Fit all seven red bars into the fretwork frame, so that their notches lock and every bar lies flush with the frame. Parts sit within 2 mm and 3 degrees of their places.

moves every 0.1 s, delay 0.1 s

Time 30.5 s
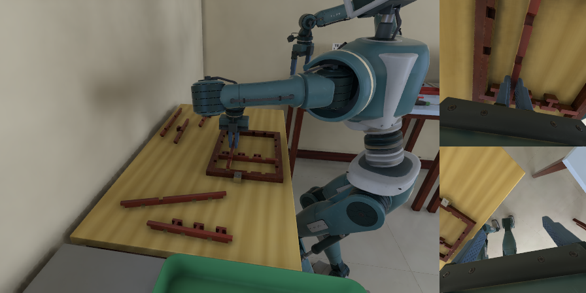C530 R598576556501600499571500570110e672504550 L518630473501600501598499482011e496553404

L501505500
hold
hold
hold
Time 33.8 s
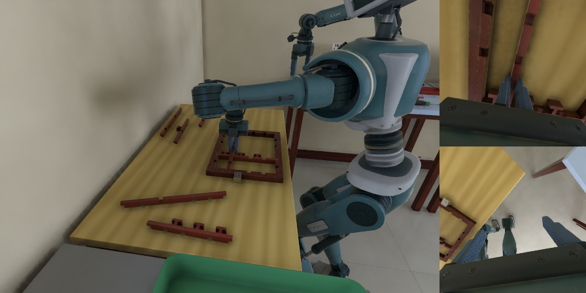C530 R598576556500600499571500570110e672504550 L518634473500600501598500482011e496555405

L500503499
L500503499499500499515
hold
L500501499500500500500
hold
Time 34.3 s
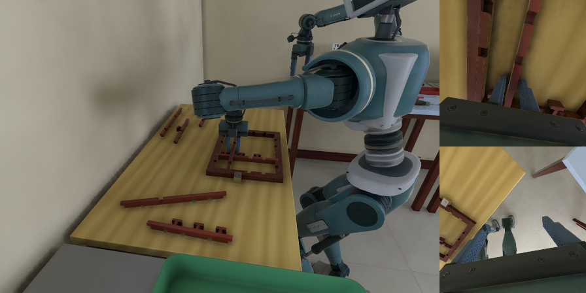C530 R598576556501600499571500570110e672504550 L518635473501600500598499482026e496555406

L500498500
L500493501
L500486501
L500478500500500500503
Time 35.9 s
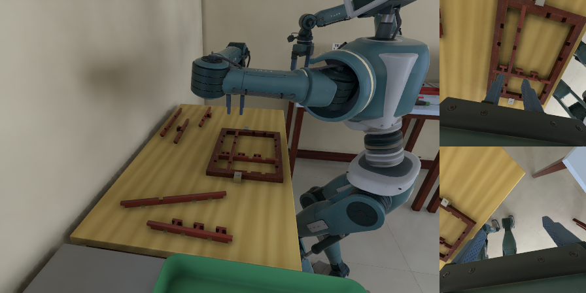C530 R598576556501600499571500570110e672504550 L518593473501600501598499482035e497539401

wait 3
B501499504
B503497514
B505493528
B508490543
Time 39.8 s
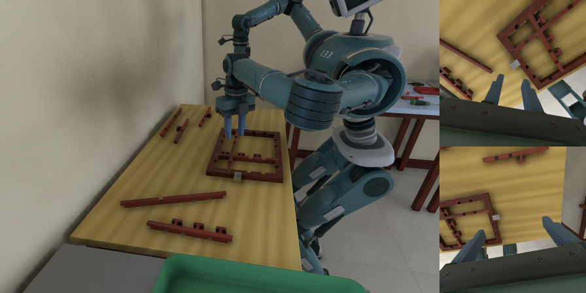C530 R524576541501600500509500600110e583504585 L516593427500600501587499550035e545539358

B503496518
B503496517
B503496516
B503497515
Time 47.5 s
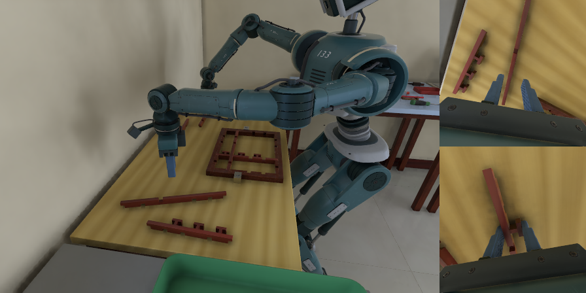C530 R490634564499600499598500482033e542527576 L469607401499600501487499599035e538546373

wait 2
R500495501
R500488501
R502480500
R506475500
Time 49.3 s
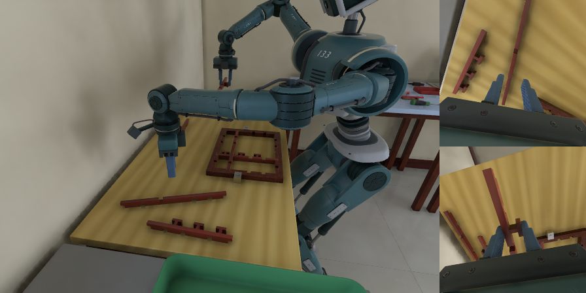C530 R514590563499600499598501482033e576505590 L469607401499600501487499599035e538546373

R506492499e506498501
Re501500500
R500500500
hold
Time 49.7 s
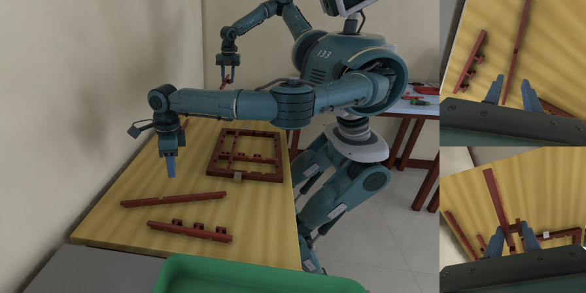C530 R515589563500600499598500482033e578504590 L469607401499600501487499599035e538546373

hold
R500500501
R502500503500501500500
R505499507
R508499510500502500500
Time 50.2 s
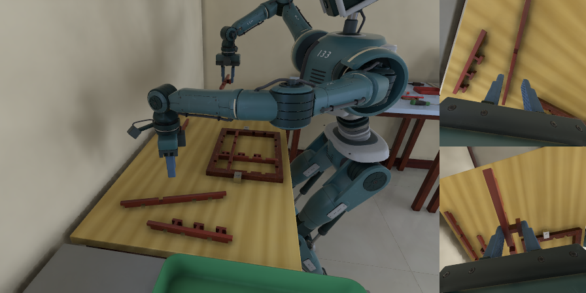C530 R515589564500600499598500481033e580505591 L469607401499600501487499599035e538546373

R511500512500502500500
R513501514501502499500e516510511
R516503514501502499500e519514514
R518506513500502500500e521516514
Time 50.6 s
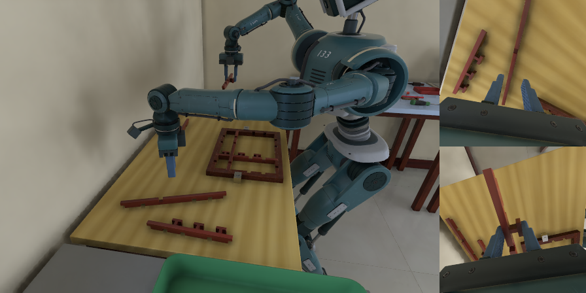C530 R520589569500600499598500478033e587509596 L469607401499600501487499599035e538546373

R520508511e522518514
R522512507e522526516
R521516500500497499500e518534517
R518517492500495499500e512543517
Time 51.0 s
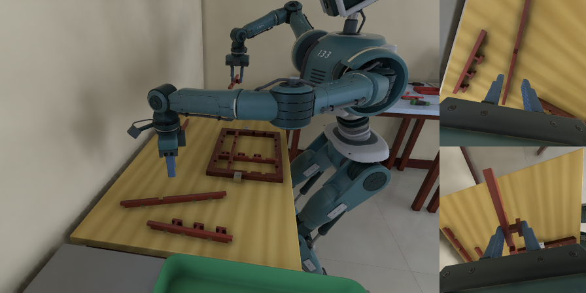C530 R529593573499600499597500478033e596520602 L469607401499600501487499599035e538546373

R513515488501494500500e506549515
R509513486500493500500e501552512
R506511484500492500500e496551508
R504510482500491500500e490544504
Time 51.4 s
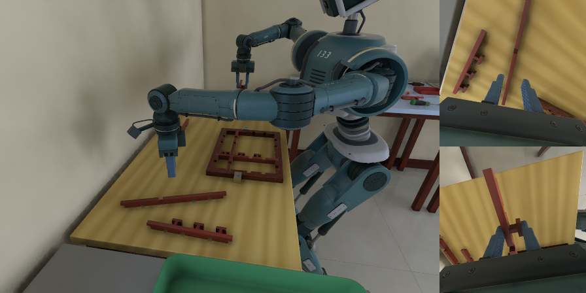C530 R534599568500600499599500487033e597541607 L469607401499600501487499599035e538546373

R503509479500490500500e487538500
R502508476500489499500e483533499
R500507473500487500500e478530495
R498504470500484500500e473525493
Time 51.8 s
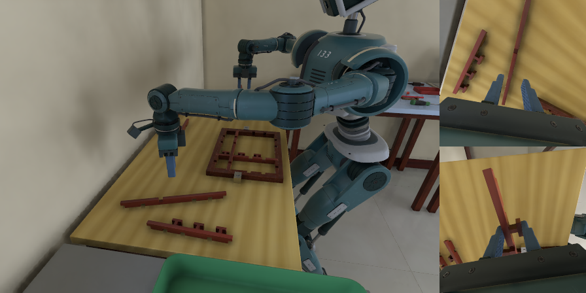C530 R535603559500600499600500502033e590555607 L469607401499600501487499599035e538546373

R499503467500482500500e470520491
R498500467500481500500e468517489
R497497467499481500500e468512488
R497495468499481500500e468508487
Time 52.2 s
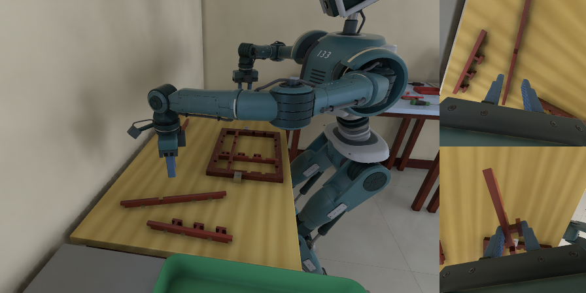C530 R534604545500600499596500529033e576563602 L469607401499600501487499599035e538546373

R497494471500481500500e468504485
R497493474500482500500e471501486
R497492477499484500500e476497488
R498492481499486500500e480495489
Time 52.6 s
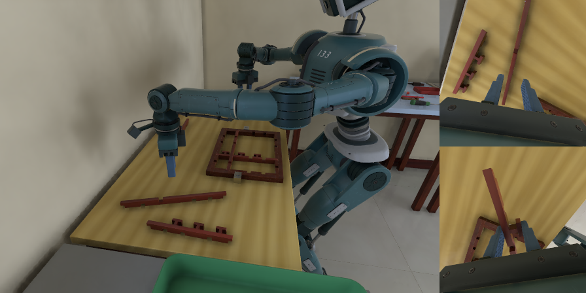C530 R532601533500600499585500553033e564563597 L469607401499600501487499599035e538546373

R499493484500488500500e483495491
R499494488500491500500e486496491
R499495491500493500500e491495496
R500497495500496500500e494497496
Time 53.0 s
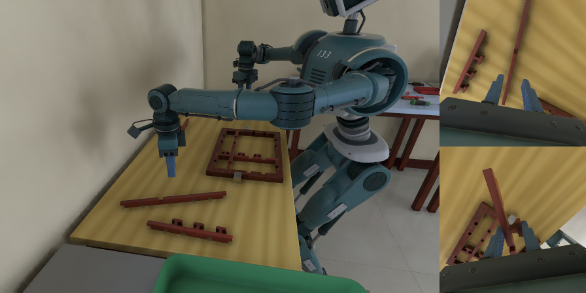C530 R531598526501600499574500567033e558561593 L469607401499600501487499599035e538546373

R500499498500498500500
hold
hold
hold
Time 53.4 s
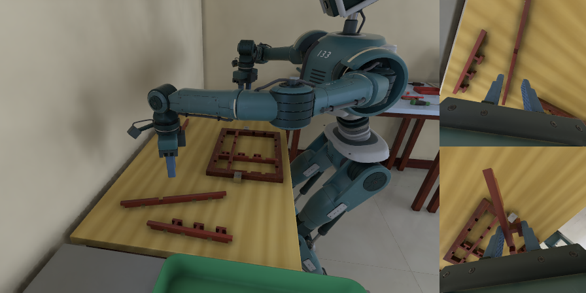C530 R531598526501600499573500568033e557561593 L469607401499600501487499599035e538546373

R500502497500498500500
R500505493500495500500
R500510488500491500500
R500513484500488500500
R500517481500486500500
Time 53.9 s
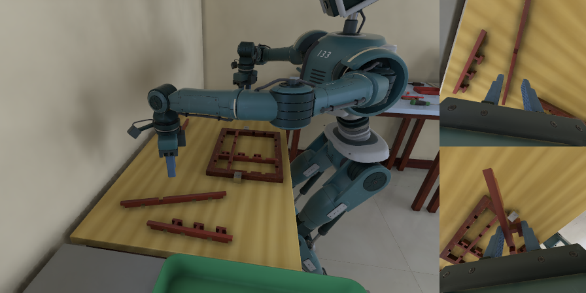C530 R531601522501600499566500575033e554564590 L469607401499600501487499599035e538546373

R500519478499484500500
R500520476499483500500
R500519475500483500500
R500518475500483500500
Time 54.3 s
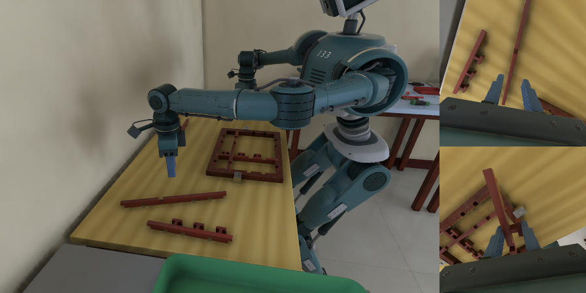C530 R531609513501600499547500588033e548569582 L469607401499600501487499599035e538546373

R500518475500483500500
R500520477499484500500
R499522481499487500500
R500523488500491501500
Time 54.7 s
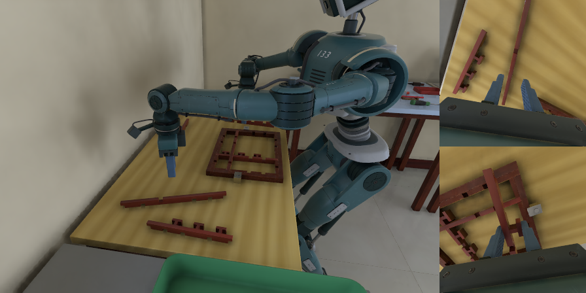C530 R531617502502600499524500597033e543574575 L469607401499600501487499599035e538546373

R500521493500494501500
R501518497
R501514498
R501509499
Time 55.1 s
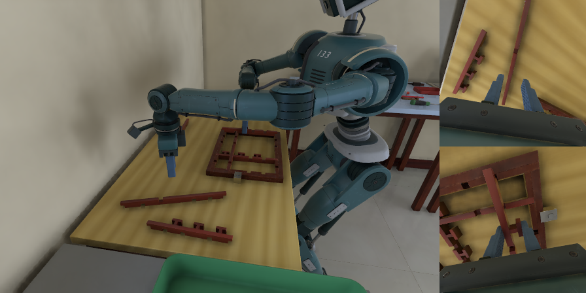C530 R531626500501600500517500599033e544578573 L469607401499600501487499599035e538546373

R500505499
hold
hold
hold
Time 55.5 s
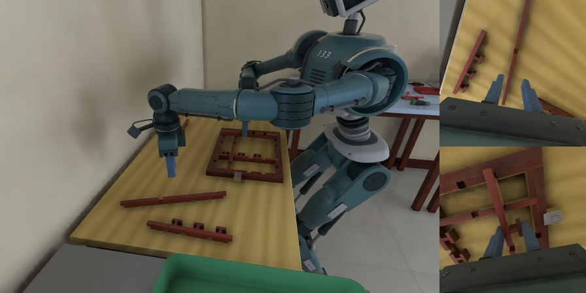C530 R531628499501600500517500598033e544579573 L469607401499600501487499599035e538546373

R500500500500499500500
R501502500
R501504500
R501505500
R501505500
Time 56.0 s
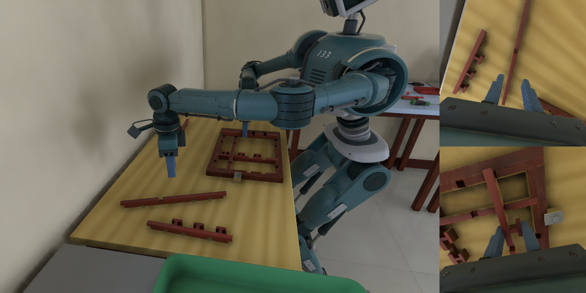C530 R531629499501600500517500599033e544579573 L469607401499600501487499599035e538546373

R501505500
R501504501
R500503501
R500502500500499500500
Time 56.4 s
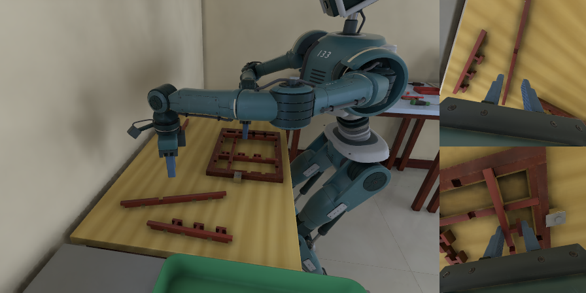C530 R531631499501600499517501599033e545580573 L469607401499600501487499599035e538546373

R500501500
hold
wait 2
R500501500
R499502500
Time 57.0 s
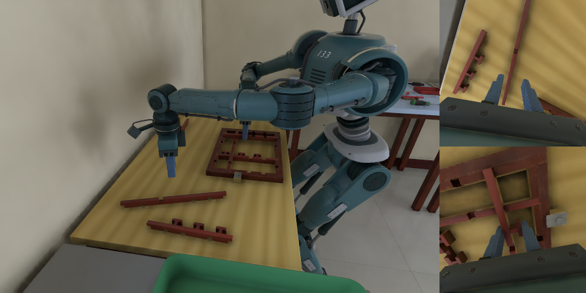C530 R531631499501600499517501599033e545580573 L469607401499600501487499599035e538546373

R499502501
R500502501
hold
R500501499
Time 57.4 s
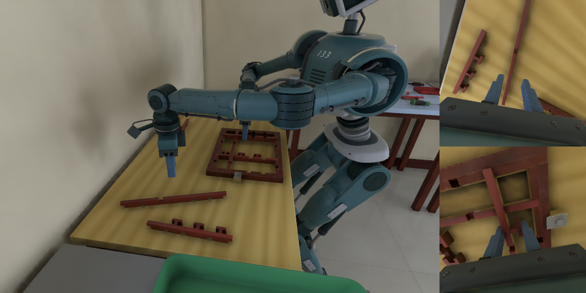C530 R531632499501600499516500599033e545580573 L469607401499600501487499599035e538546373

R500502499
R500503499
R500505500
R500506500
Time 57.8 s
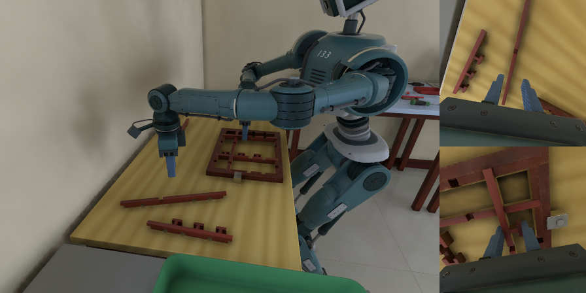C530 R531633499502600499516501599033e545580573 L469607401499600501487499599035e538546373

R500505500
R500504499
R500505500
R500500500500500500500
hold
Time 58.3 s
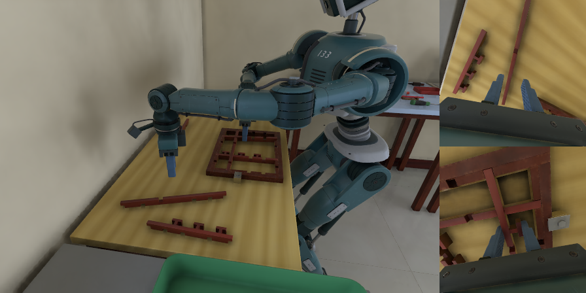C530 R531633499502600499516501599033e545581573 L469607401499600501487499599035e538546373

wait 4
R500500499
R499501499500501500500
hold
hold
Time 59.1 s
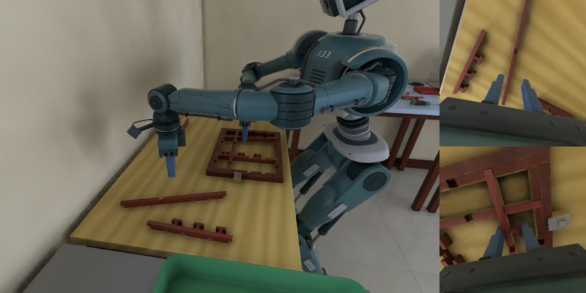C530 R531633499501600499517500599033e545581573 L469607401499600501487499599035e538546373

R500501500500500500500
hold
R500502500
R500503499
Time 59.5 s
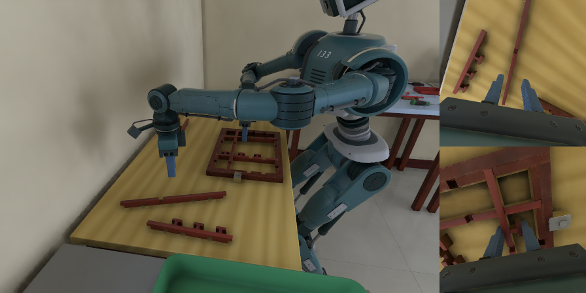C530 R531634499500600499517500599033e545581573 L469607401499600501487499599035e538546373

R500503500
R500504500
R500504500
R500505500
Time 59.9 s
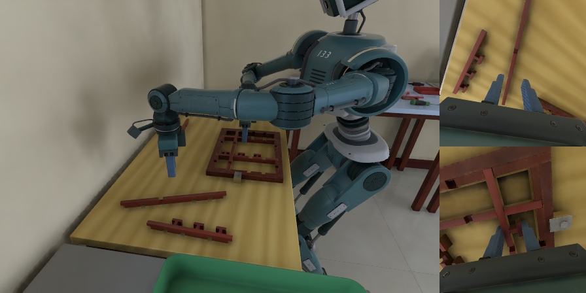C530 R531634499500600500517500599033e545581573 L469607401499600501487499599035e538546373

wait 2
R500503500
R501502500500500499514
R501501500500500499513
hold
R500500500
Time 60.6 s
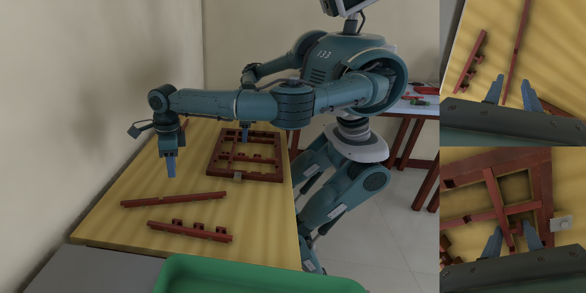C530 R531635499501600500517500599046e545581573 L469607401499600501487499599035e538546373

hold
hold
R500492500
R499484500
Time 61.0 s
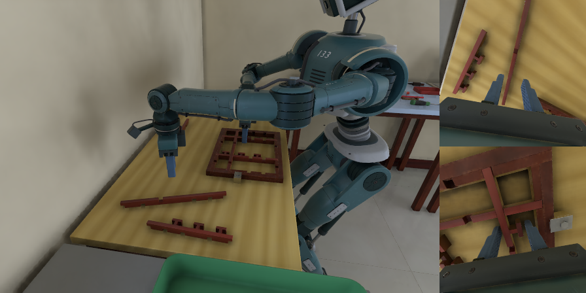C530 R531634499501600500517500599046e545581573 L469607401499600501487499599035e538546373

R498476500500501500500
R496472501500502500500
R489473505500505501500
R482479509500509501497
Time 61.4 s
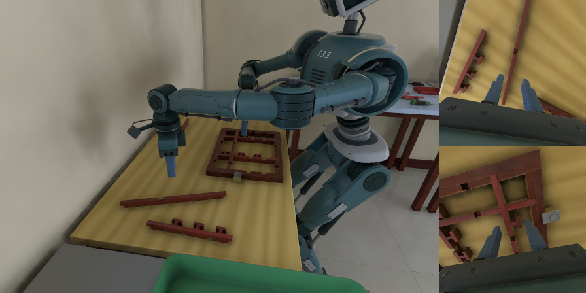C530 R529623500500600500520500598046e543576573 L469607401499600501487499599035e538546373

R475488514500514502500
R469495517500517502500
R466500518500518503500
R466502518500518503500
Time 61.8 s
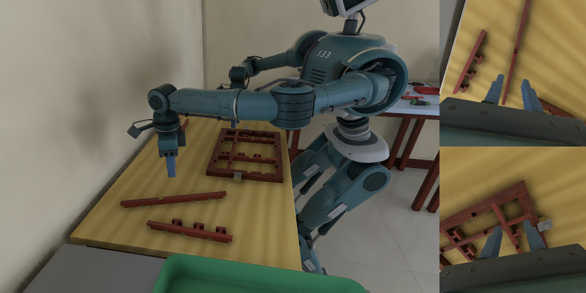C530 R515620508497600500545502589043e544573577 L469607401499600501487499599035e538546373

R467502518499518503500
R468501518499518503496
R467501519499518504500
R466501520499518504500
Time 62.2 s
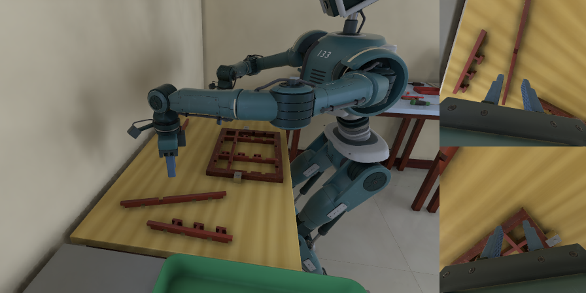C530 R503620515493600500564505576039e545572579 L469607401499600501487499599035e538546373

R466501520499518503500
R466500519499518503497
R466500519499518503500
R465500519498517504500
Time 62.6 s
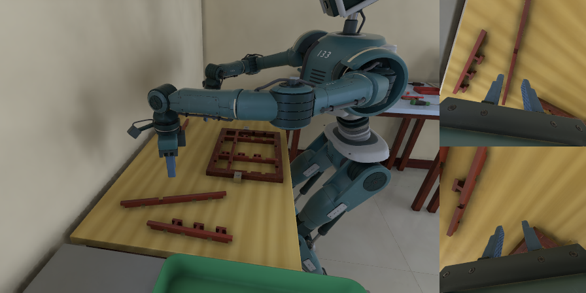C530 R489620523489599501582509557036e545571578 L469607401499600501487499599035e538546373

R465500518498517504500
R466500518498518504497
R466500517498518504500
R466500518498518504500
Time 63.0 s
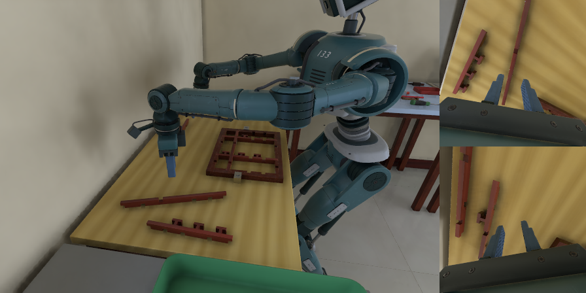C530 R474621531484599501593515533033e542571576 L469607401499600501487499599035e538546373

R465499517497518503500
R465500517497517503497
R466501518497517504500
R467502518497517504500
